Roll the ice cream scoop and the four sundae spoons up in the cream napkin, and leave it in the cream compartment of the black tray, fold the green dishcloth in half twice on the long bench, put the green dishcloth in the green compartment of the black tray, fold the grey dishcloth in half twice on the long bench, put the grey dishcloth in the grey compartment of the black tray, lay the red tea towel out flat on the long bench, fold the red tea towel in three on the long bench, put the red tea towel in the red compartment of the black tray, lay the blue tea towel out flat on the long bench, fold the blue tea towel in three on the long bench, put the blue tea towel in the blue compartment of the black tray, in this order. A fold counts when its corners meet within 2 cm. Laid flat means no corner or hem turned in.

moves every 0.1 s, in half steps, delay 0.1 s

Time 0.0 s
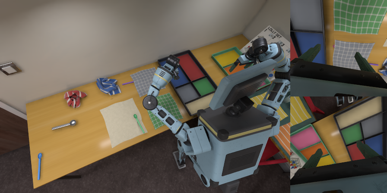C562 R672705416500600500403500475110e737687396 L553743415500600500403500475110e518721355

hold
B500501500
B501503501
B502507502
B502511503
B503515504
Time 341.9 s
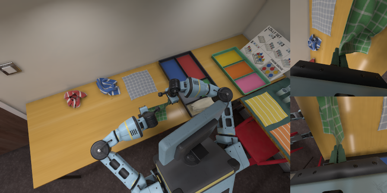C562 R555751370503600493460508591002e630704362 L503748351475579556532561428002e451712281

R483536538496500499500 L480536541507500503500
R483536538 L482538540507500503500
R486536537498500499500 L487538538507500503500
R486536537498500499500 L486536537507500503500
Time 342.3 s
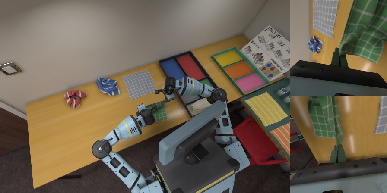C562 R551759378504599490459510591002e624709363 L499757360473576559531565431002e450717282

R484536537496500499500 L483536538507500503500
R483536538 L483536538507500503500
R483538538498500499500 L486536537507500503500e505518508
R482536536496500499500 L486536537e507514509
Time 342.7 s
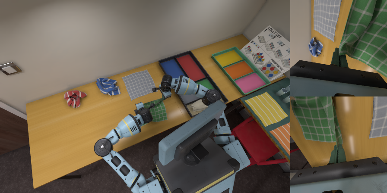C562 R547767387504599488460513591002e617714363 L495765369472572563530569434002e451723284

R483534534495500496500 L486538537
R482534536495500496500 L486542537502500501500
R484534535493500497500 L486544535
R487526527494500498500 L489534528
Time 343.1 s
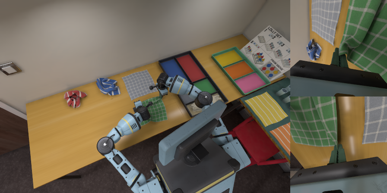C562 R543775394507598483460518590002e606719362 L492773377471571564529570435002e453727287

R491518518496500499500 L492522516
R496510509 L495510507
hold
hold
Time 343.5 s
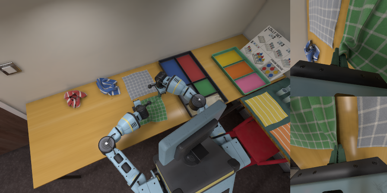C562 R542778398508598481460521589002e597723359 L490778380471571564529571436002e454730288

hold
R497500507500500500514 L496498505500500500514
R495502513500500500518 L492496510500500500520
R496504516 L489494511
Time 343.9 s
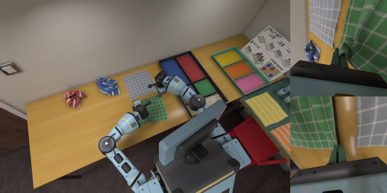C562 R542778399507598481460520589010e596723358 L490777381471571564529571436009e454730288

R498502516501498498504 L486492508499502502507
R499494514503498499500 L478494500
R499486513506500502500 L472494494498500499500
R504482512507502503500 L471494491497500497500
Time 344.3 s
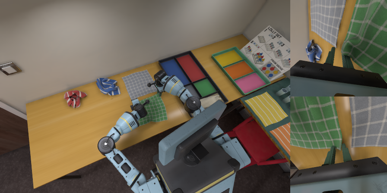C562 R541778402508598482460520589021e588725354 L486776382471571564528570435023e454729287

R505482510506500502503 L471494491494500498500
R504482512506500502500 L469496492
R504480512506500502500 L471496491494500498504
R507478503506500502500 L485488488491500496500
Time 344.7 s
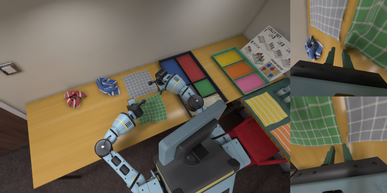C562 R542774405506599487460515590024e592722356 L480775380472573562529568433023e451728283

R508474490506500502507 L498476484488500493507
R512466479507500505500 L507466477480500490500
R513458471509500505504 L510460469472498489504
R514456465509500505500 L516458465470500488500
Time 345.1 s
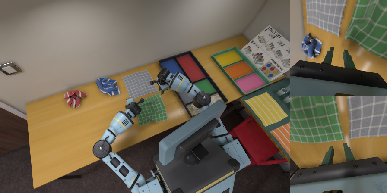C562 R544767402504600492459509591036e602717360 L479769375477582552533557425035e449725282

R511460459509500504500e560462506 L519462467471500487500
R510468457506500502500 L520468469469500486500e515466512
R510474457502500501500 L524474471469500486503e518472515
R509482454502500501500 L530476473471500487500
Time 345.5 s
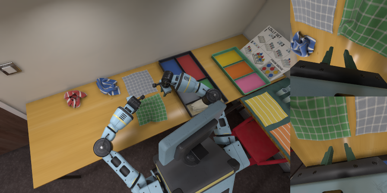C562 R547759393501600498459502591035e615709362 L483761368485593532538535415038e452718284

R509486450502500501504 L532482474470500488500
R507488449501500503500 L534482474470500488500
R507490454 L532482474471500487500
R506492462500500500500 L526484478476500489500
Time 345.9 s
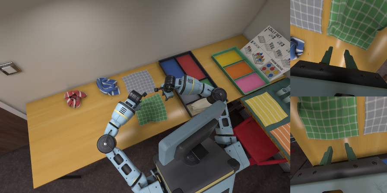C562 R549756382500600500459500591039e622706362 L491757362495599511540512409037e457715289

R503492471 L519488484483500493505
R501496486500500500500 L509494493491500496500
L503498499496500499497
hold
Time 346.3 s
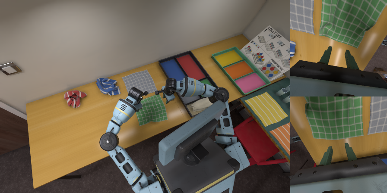C562 R549755377500600500459500591039e625705362 L494755359500600500540500409042e460714292

hold
hold
hold
R498510499 L501512503500502500500
R496520499500502500500 L501524503500504500500
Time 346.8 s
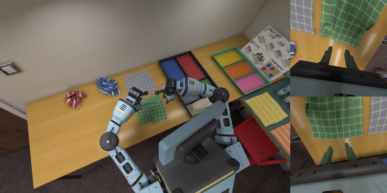C562 R549755377500600500459500591039e625705362 L494755360500600500540500408040e460714292

R496532499500506500500 L503536503500508500500
R496540500500506500500 L502542505500510500500
R496546500500506500500 L504544506500510500500
R496546499500506500500 L504544506500510500500
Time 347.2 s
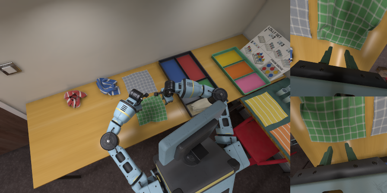C562 R548763377500600500462500593039e624708363 L494763361500600500535500406040e460717292

R496544499500506500500 L505546504500512500500
R496544499500506500500e497516503 L505544504502512501500
R494544498500506500500e495514502 L505542504500510500500
R492542499500508500500e495516502 L504540506500510500500
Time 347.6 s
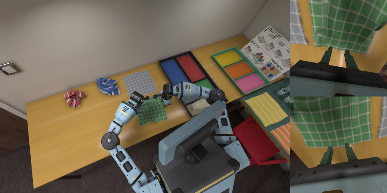C562 R547772377500600500467500594039e623712364 L496773362500600500527500404040e460722293

R492536499 L504532506500508500500
R496526499500504500500 L502522505500506500500
R499514497 L501512503
hold
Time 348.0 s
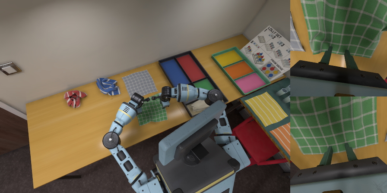C562 R546779377500600500471500596039e622716364 L496779363500600500521500402040e461726294

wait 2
R499502502 L500502500
R499504502 L500506500
R500506500 L500508500
R500508500500500500494 L500506500500500500494
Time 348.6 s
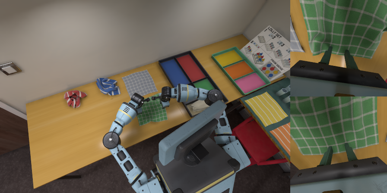C562 R546780377500600500471500596039e622716364 L496780363500600500521500402040e461726294

R500508500 L500508500
hold
L500508500500500500497
hold
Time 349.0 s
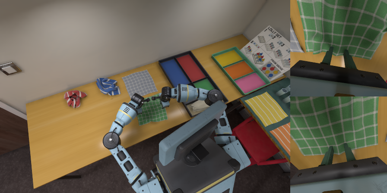C562 R546780377500600500471500596034e622716364 L496780363500600500521500402034e461726294

hold
R500508500500500500493 L500508500500500500496
hold
L497506501500500500497
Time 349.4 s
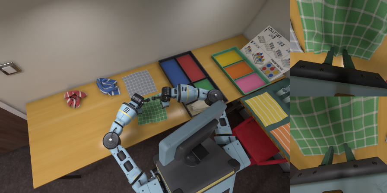C562 R546780377500600500471500596027e622716364 L496780362499600500521501402027e461726294

hold
R500506500500500500493 L499508502500500500496
hold
R500508500 L499508502500500500497
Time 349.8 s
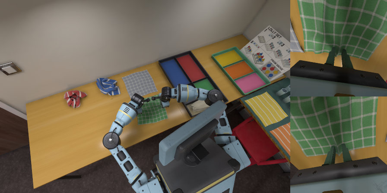C562 R546780377500600501471499596020e622716364 L496780362499600500521501402021e461727294

hold
R500508500498500499493 L500508500500500500496
hold
L499506502500500500497
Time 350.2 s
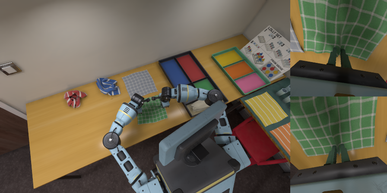C562 R546780376500600500471500596013e622716364 L496780362499600501521501402014e461727294

hold
R499508502500500500495 L499508502500500500497
hold
R502508501500500500497 L500508500498500499497
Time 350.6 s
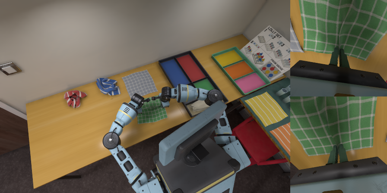C562 R546780377500600500471500596007e622716364 L496780363499600501521501402007e461727294

hold
R500506500500500500497 L500508500500500500497
hold
R499508502
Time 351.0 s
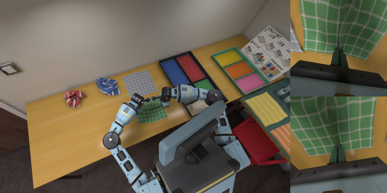C562 R546780376500600501471499596002e622716364 L496780363499600501521501402002e461727294

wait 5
R500498500 L499498497
R499486497 L498486495498496499500
R500466496498500499500 L497466490498494499500
R498452493 L499452485500492500500
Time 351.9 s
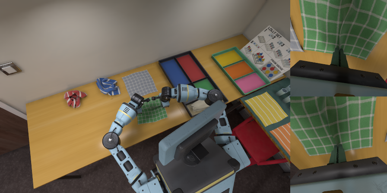C562 R546779376500600500471499596002e622715364 L496779362500600500522500403002e460726294

R495450492 L501450481500492500500
R492454493500498500500 L500454478500490500500
R487460495502488501500 L499460476502484501500
R480468496503480503500 L498466471503476503500
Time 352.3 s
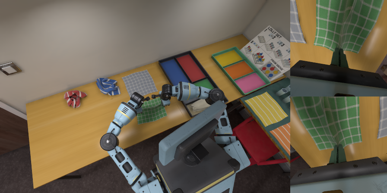C562 R545768375500600500470500595002e621711363 L496768358500600500528500404002e458721291

R473472498505474504500 L500472466505472504500
R470476499507472505500 L503476465505472504500
R470480501507470505500 L502478462504470506500
R468482500507470505500 L500480461504470506500
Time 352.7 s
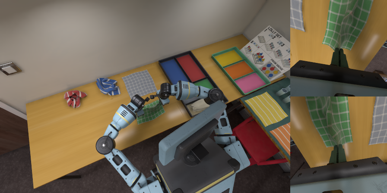C562 R540762374496600503454496589002e618708362 L496762351497600504546505411002e454718287

R467482498507470505500 L502480462504472506500
R468482498507472503500 L502478462506472507500
R468482498506472502500 L504480463506472507500
R470480499506472502500 L504482463506474507500
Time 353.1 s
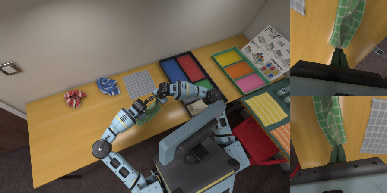C562 R533757374490599506435489575002e615708362 L496758343492600506565510425002e450715282

R470480499506472502500 L502482462505474508500
R470480499506472502500 L503480460505472508500e494474483
R471482497507472505500e481490493 L505480459504472506500e496472483
R469484497507472505500 L507480460505472504500e498466482
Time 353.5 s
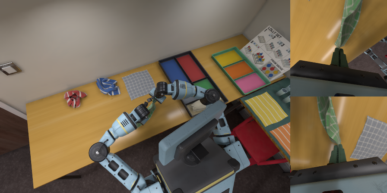C562 R526753374486599508421484559002e610707360 L497753334486599508579517441002e449711278

R466486493506472507500 L506484464504470506500e500462483
R463488490503472508500 L504488467502470507500e502466488
R462492487502472507500 L503492471502472507500
R460494482501472509500 L502494473501472509500
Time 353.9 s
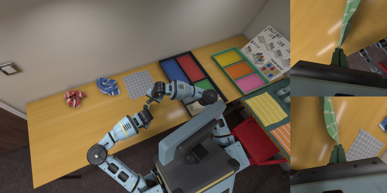C562 R519750372480598508411478540002e606706359 L498750326480598508589522460002e449703275

R457496477500470511500 L505498472499472508500
R458496475500470511500 L506498472499472508500
R456498474501472509500 L508498473501470509500
R454500474501472509500 L508496473500470511500
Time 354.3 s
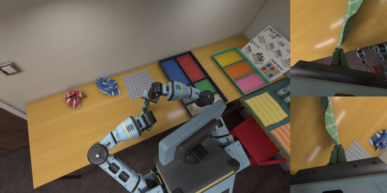C562 R510749368472596503406472520002e601708358 L499749320472596503594528480002e450700275

R454498474501472509500 L508496475498472510500
R454500474501472509500 L509496476498474510500
R454500474502474507500 L509496476498474510500
R457500477502474505500 L509496476498474512500
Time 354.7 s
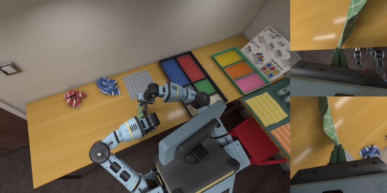C562 R500748362464593495407464498002e595711356 L501748315467594496594533501002e453697277

R457500477502474505500 L507496477498474512500
R454498476503474508500 L507498477500474511500e517480507
R454498476503474510500 L507498477500472511500
R456498476501474509500 L508496475500472511500
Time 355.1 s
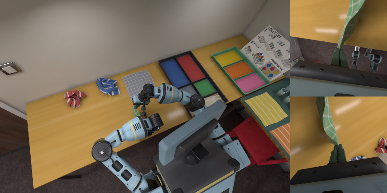C562 R491748357461591488411459479002e587713352 L502748309461592488589540521002e456694278

R464500482502478507500 L505498481499478508500
R473500485500484504500 L501498486499484504500
R484500492 L501498492499492502500
R494500498499498502500
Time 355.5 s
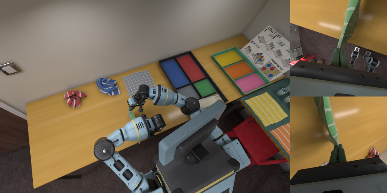C562 R483748353459589482418455465002e579715347 L503747305459589481582545535002e458692279

hold
hold
hold
hold
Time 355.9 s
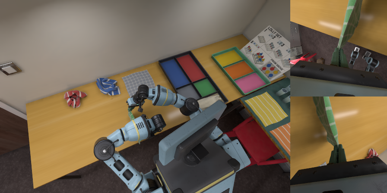C562 R482748352458589481419454464002e579715347 L503747305458589481581546536002e458691279

hold
hold
hold
hold
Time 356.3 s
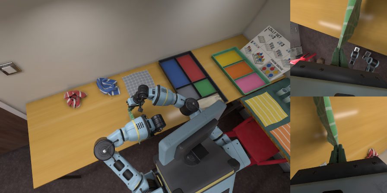C562 R482748352458589481419454464002e579715347 L503747305458589481581546536002e458691279

hold
hold
hold
hold
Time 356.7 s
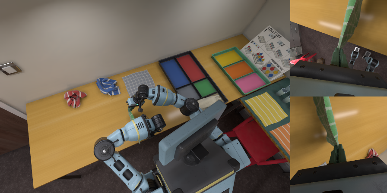C562 R482748352458589481419454464002e579715347 L503747305458589481581546536002e458691279

hold
R506506502 L506508502
R513512505 L513514505
R520518510 L522520511
R525520512499500502500 L525524512499498502500
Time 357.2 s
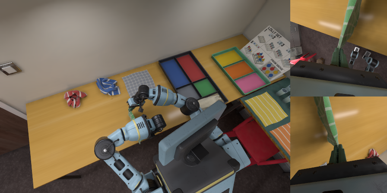C562 R483749353458589481419454464002e580716348 L504749305458589481581546536002e459692281

R525524512 L526526510
R525524512 L526526510
R525524512 L527528508
R525526512499500502500 L527528508
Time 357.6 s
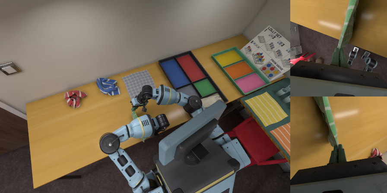C562 R489754355458589481419454464002e587719353 L510754308458588480581547536002e464694287

R526526510 L526526510499500502500
R526524510499500502500 L525524512499500504500
R526522510499500502500 L524522511
R526522510499500502500 L524524511499500502500
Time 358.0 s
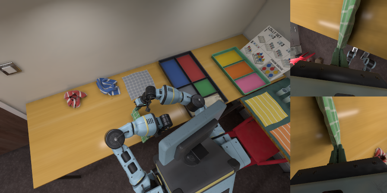C562 R494759358457588480420452464002e594723357 L516760310456588480580548536002e469696293

R526524510499500502500 L525524512e530506522
R527526513 L527526513499500502500e533502521
R529524513499500504500 L527524513e538496519
R532526512 L527524513499500502500e538492517
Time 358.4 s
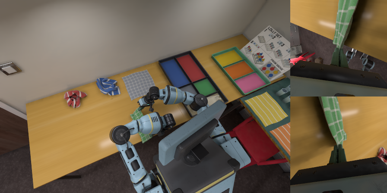C562 R500764360455587480420451465002e600727360 L521765312455587479579549535002e476698298

R530526512 L527524515501500503500e537494516
R527524513499498502500 L525526512501500503500
R527524513499498504500 L528526511499500502500
R527524513497500503500e536512507 L530524512499500504500
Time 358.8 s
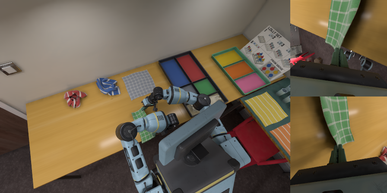C562 R507770363454586479421449465002e608731363 L527771315454586479579551535002e484698302

R527522513496500505500 L531520510498500506500
R527520513498500506500 L529518509498500506500
R530520512498500506500 L528516511498500506500
R530518512498500506500 L530516512498500506500
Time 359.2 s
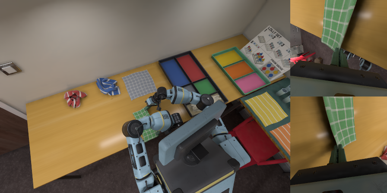C562 R513775366451584478423446466002e615734364 L533775318451584477577554534002e492702306

R522514509498500506500 L524514509499500504500
R514508508 L516510508499500504500
R507504505499500502500 L507504505
hold
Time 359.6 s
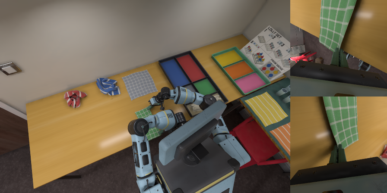C562 R518778368448582477425443466002e622737365 L539778320448582476575557534002e499705309

hold
R500500500
R500500500500500500514 L500500500500500500515
R497498497500500500507 L498498499500500500507
R495496496500500500510 L494494498500500500514
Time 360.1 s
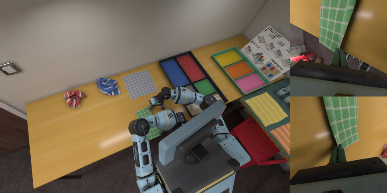C562 R518778368447582476425442467008e622738365 L539778320448582476575557533004e500705309

R494498498 L494496498
R494492500500500500510 L492494499
R499488502 L500488500
R507482503 L509480504
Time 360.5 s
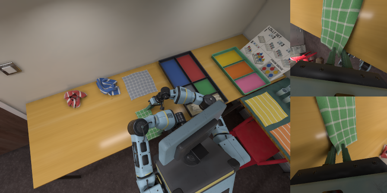C562 R517777367448582476425442467019e621737365 L537777319448582476575557533018e498704309

R513480505 L512478507
R512480507 L512480509
R510480506500500500504 L512480507500500500505
R513478505501500498503 L513480505500500500504
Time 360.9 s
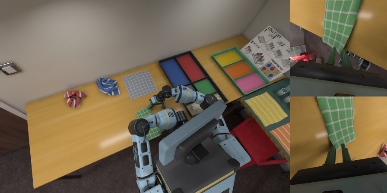C562 R519773368447582476425442467019e623735365 L540773321448582476575557533018e500702308

R513478505501504496500 L504482501502504494500
R512480507503510493503 L494480498504508489504
R514474508505514487500 L484474496507514481500
R519466507505516482505 L480470496508518475504
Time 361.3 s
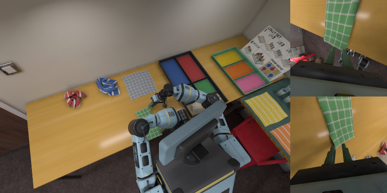C562 R522768370449584479423445469025e624732365 L541768321451584479578554532026e498699307

R522466504505520482500 L478468496508520473500
R523472501504522484500 L478472500509520476500
R523480496498524489500 L478478500507526481500
R522488493491526495500 L477484499504530489503
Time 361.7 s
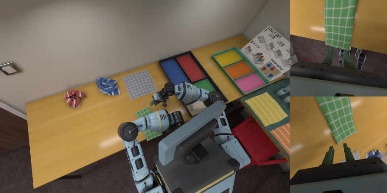C562 R526761371457590489413456479030e625724365 L536762321465593491590536523030e483696301

R520492493490528498500 L475490499505532493500
R518492492490528498503e520484499 L475492499505534493500
R517494489491528496500 L473494498505534491500
R517494489490528498500 L473494498505532491500
